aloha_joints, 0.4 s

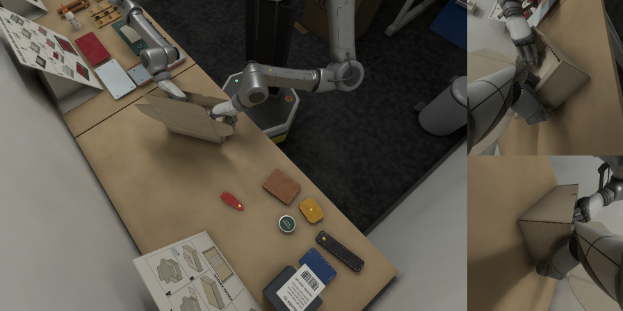R joints 33 50 -64 113 27 -28 -36, 615 -108 823, 74 8 -67, -15 99 -5, 29, tips 15 27 134, 24 72 135, 7 72 135, -11 68 131. L joints 26 34 -44 116 38 -64 -25, 580 89 824, 36 8 -93, -20 98 0, 30, tips 15 -29 133, 24 -76 135, 7 -74 135, -12 -73 131. Torso joints 740. Base. Camera 968 371 1654, -34 -22 -91, -44 90 -5
[0.451, 0.588, -0.760, 2.033, 0.661, -1.123, -0.434, 0.29, 0.015, -0.029, 0.133, 0.024, -0.076, 0.135, 0.007, -0.074, 0.135, -0.012, -0.073, 0.131, 0.581, 0.867, -1.118, 1.967, 0.479, -0.493, -0.621, 0.28, 0.015, 0.027, 0.134, 0.024, 0.072, 0.135, 0.007, 0.072, 0.135, -0.011, 0.068, 0.131, 0.740, 0.000, 0.000, 0.000]

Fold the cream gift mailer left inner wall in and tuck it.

[0.454, 0.587, -0.760, 2.030, 0.664, -1.123, -0.434, 0.08, 0.015, -0.045, 0.129, 0.025, -0.069, 0.133, 0.007, -0.070, 0.134, -0.012, -0.071, 0.131, 0.546, 0.849, -1.103, 1.940, 0.432, -0.463, -0.636, 0.28, 0.015, 0.027, 0.134, 0.025, 0.073, 0.135, 0.007, 0.072, 0.135, -0.011, 0.068, 0.131, 0.739, 0.000, 0.000, 0.000]
